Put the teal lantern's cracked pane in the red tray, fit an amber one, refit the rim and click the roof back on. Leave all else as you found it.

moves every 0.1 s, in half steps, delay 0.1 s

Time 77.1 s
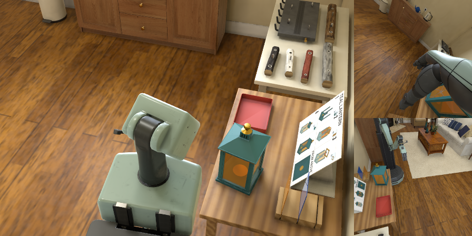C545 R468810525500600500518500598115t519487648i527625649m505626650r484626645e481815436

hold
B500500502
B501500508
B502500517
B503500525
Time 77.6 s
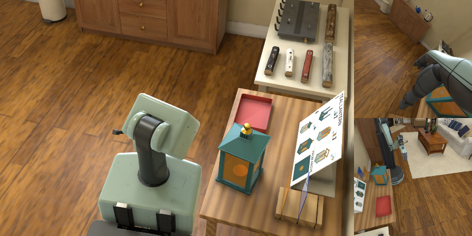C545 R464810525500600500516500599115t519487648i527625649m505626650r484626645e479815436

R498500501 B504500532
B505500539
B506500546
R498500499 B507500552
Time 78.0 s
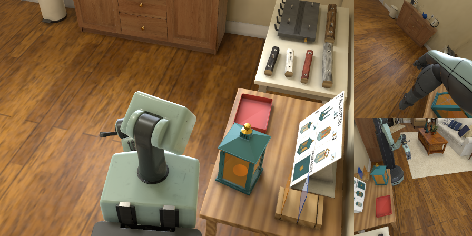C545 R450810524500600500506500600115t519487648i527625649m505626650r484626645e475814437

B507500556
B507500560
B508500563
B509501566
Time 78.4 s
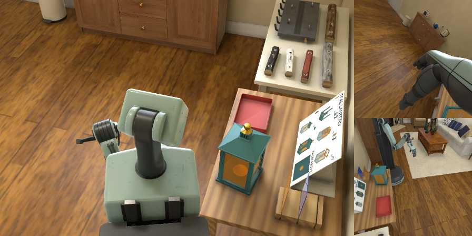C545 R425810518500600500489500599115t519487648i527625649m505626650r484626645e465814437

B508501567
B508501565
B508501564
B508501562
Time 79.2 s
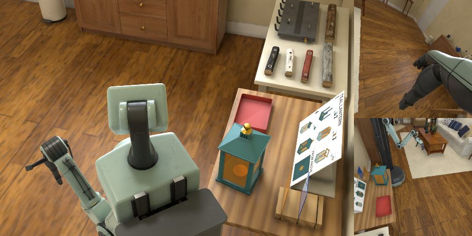C545 R375811490500600500451500587115t519487648i527625649m505626650r484626645e442814430

B505500538
R501500502 B504500531
B503500524
R502500501 B502500516
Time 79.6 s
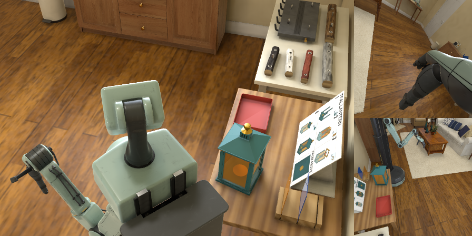C545 R365810481500600500443500582115t519487648i527625649m505626650r484626645e438814428

R502500501
B502500500
B505500497
B509500495
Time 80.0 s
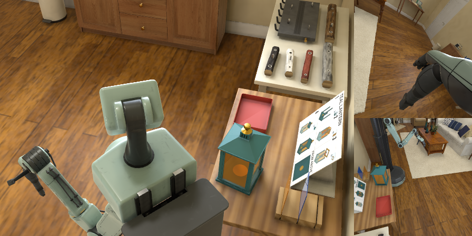C545 R363810480500600500441500581115t519487648i527625649m505626650r484626645e436815428

B513500492
B517500490
B521500488
B526500486
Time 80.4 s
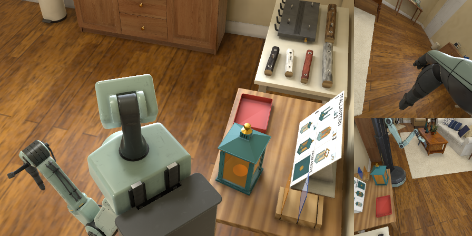C545 R362810488500600500443500582115t519487648i527625649m505626650r484626645e434815433

B530500484
B533500482
B537499479
R501500502 B541499477
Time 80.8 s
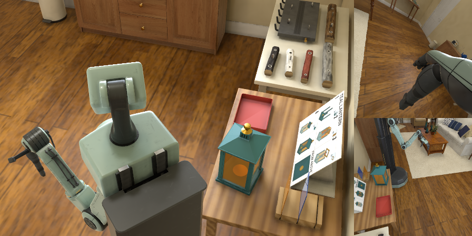C545 R359810508500600500448500586115t519487648i527625649m505626650r484626645e428815450

B544499477
B546499476
B550499473
B553499472
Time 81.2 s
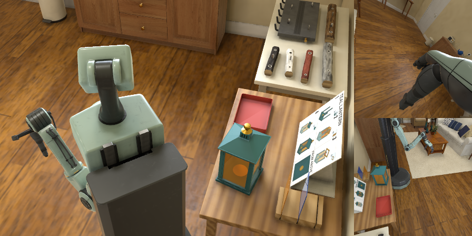C545 R357811531500600500454500589115t519487648i527625649m505626650r484626645e423815466

B555498470
B557498468
R502500501 B560498469
B562498469
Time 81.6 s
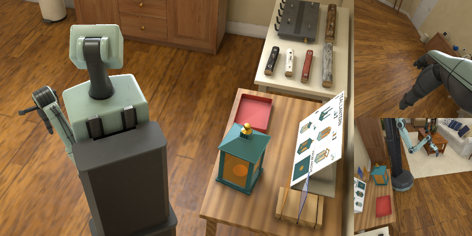C545 R357810563500600500463500593115t519487648i527625649m505626650r484626645e416815491

B563498467
B564498466
B565498464
B568497461
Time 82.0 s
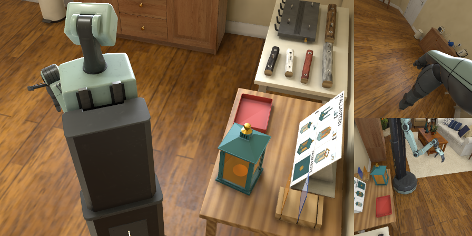C545 R360810598500600500472500596115t519487648i527625649m505626650r484626645e412815520

B568497464
B567498467
B565498467
B565498465
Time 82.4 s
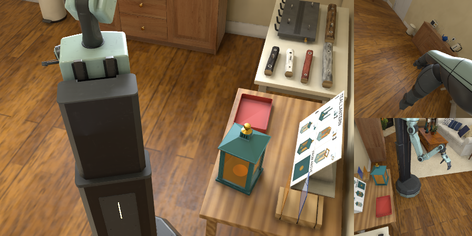C545 R369811641500600500485500599115t519487648i527625649m505626650r484626645e411815561

B565498466
B564498466
B563498466
B562498467
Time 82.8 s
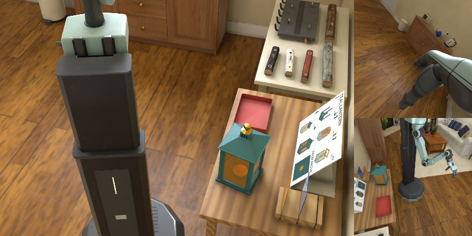C545 R379811672500600500494500600115t519487648i527625649m505626650r484626645e413815584

B560498468
B558498469
B556498470
B554498472
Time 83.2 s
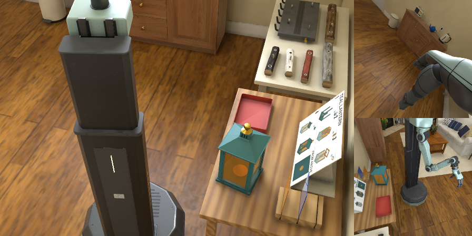C545 R393811702500600500504500600115t519487648i527625649m505626650r484626645e418815613

B551498474
B548498475
B545498477
B542499480
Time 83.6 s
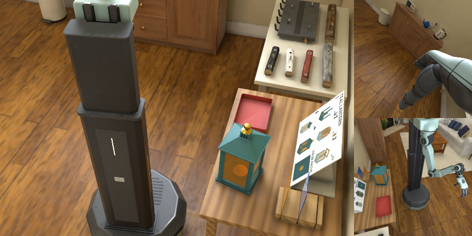C545 R408811728500600500513500599115t519487648i527625649m505626650r484626645e425815637

B539499482
B535499481
R498498499 B531499483
B527499487
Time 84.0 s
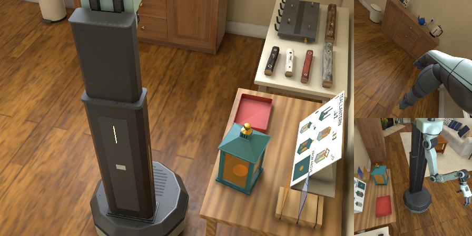C545 R419811745500600500519500598115t519487648i527625649m505626650r484626645e431815654

B523499489
R499500498 B519499491
B515499493
B511499494
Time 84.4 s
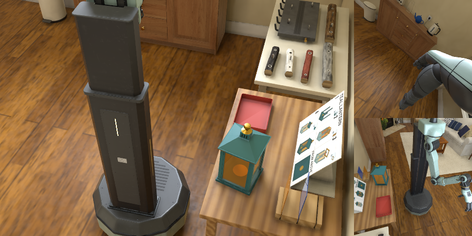C545 R426811755500600500522500598115t519487648i527625649m505626650r484626645e435814665

B507499496
hold
B500499496
B500499491
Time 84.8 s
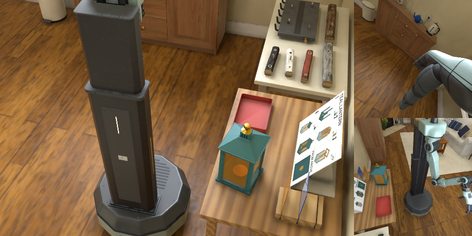C545 R428811758500600500523500597115t519487648i527625649m505626650r484626645e437815668

B500499486
B500499482
B500499478
R502500499 B500499474
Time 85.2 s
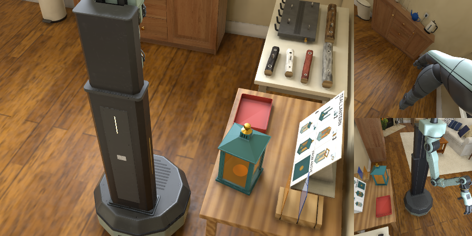C545 R435811758500600500528500596115t519487648i527625649m505626650r484626645e440815668

B500499470
B500499465
B499499462
B499499458
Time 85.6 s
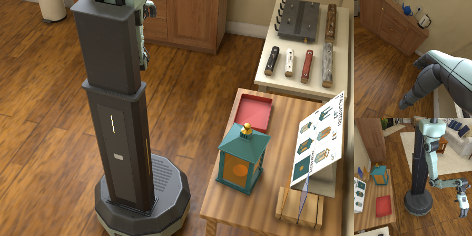C545 R449811758500600500536500593115t519487648i527625649m505626650r484626645e444815668

B500499453
R502498499 B500499450
B499499448
B499499445
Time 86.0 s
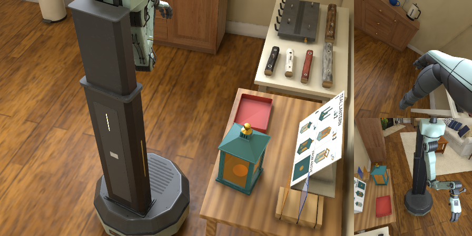C545 R470810755500600500549500587115t519487648i527625649m505626650r484626645e452815667

B500499441
B500499439
B499499438
B499499435
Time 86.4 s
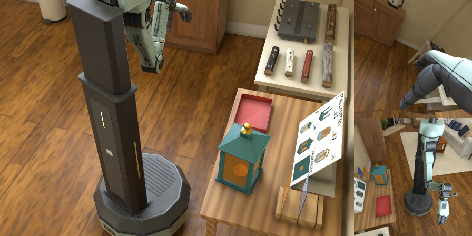C545 R500810746500600500566500575115t519487648i527625649m505626650r484626645e465814663

R499500498 B499499432
B499499432
B499499431
B499499430
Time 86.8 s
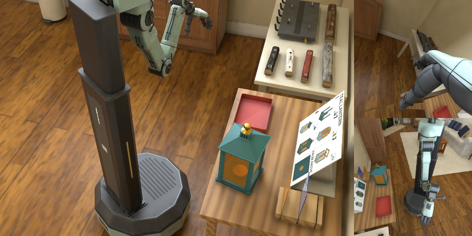C545 R524810732500600500579500562115t519487648i527625649m505626650r484626645e473815658

B499499430
B499499430
B499499431
B499499431
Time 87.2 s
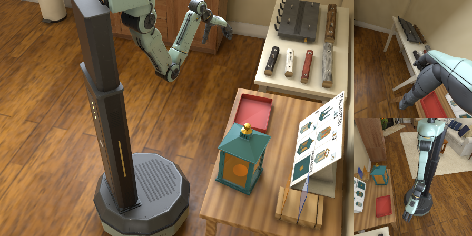C545 R548811712500600500590500543115t519487648i527625649m505626650r484626645e483815650

B499499432
B499499433
B499499434
B499499436
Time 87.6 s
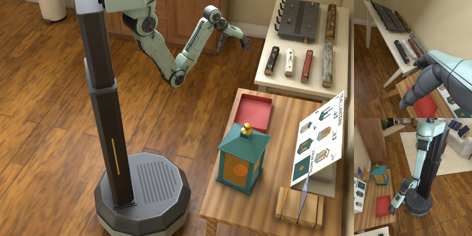C545 R567811687500600500597500523115t519487648i527625649m505626650r484626645e490815640

B499499438
B499499441
B498499444
B498498447
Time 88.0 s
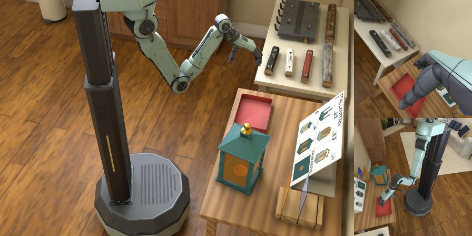C545 R580811662500600500600500505115t519487648i527625649m505626650r484626645e496815630

B499498449
B499498453
B498498458
R501500502 B498498461
